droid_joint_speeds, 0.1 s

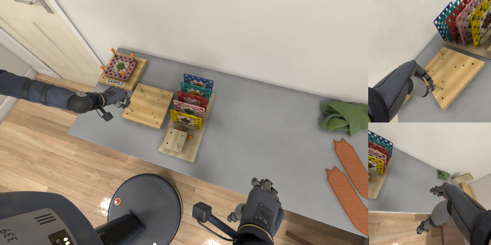R joints 52 74 -51 139 53 -81 61, 432 -263 307, 0 0 -100, 100 0 0, 96, tips 15 -12 123, 21 106 124, 4 106 125, -13 107 122, -28 104 102. L joints 48 76 -89 124 9 -52 88, 430 320 111, 8 1 -100, -99 -9 -8, 0, tips 15 -38 125, 16 -55 126, 7 -43 68, -10 -41 60, -22 -40 54. Torso joints 789. Base. Camera 368 -139 794, 23 27 -93, 67 -74 -5

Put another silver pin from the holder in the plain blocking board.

[0.00, -0.01, 0.00, -0.01, 0.00, -0.01, 0.00, 0.00, 0.000, 0.000, 0.000, 0.000, 0.000, 0.000, 0.000, 0.000, 0.000, 0.000, 0.000, 0.000, 0.000, 0.000, 0.000, -0.01, 0.00, 0.00, 0.00, -0.01, 0.00, 0.01, 1.00, 0.000, 0.000, 0.000, 0.000, 0.000, 0.000, 0.000, 0.000, 0.000, 0.000, 0.000, 0.000, 0.000, 0.000, 0.000, 0.000, 0.000, 0.000, 0.00]
